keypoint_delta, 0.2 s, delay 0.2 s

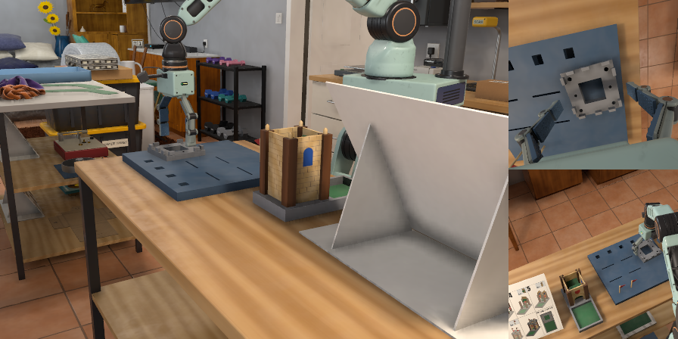R -200 306 1285, 0 100 0, -59 0 81, 134. Base. Camera 1183, 0 29 96, 100 -1 0

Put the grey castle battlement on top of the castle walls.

R499521499 B500500500
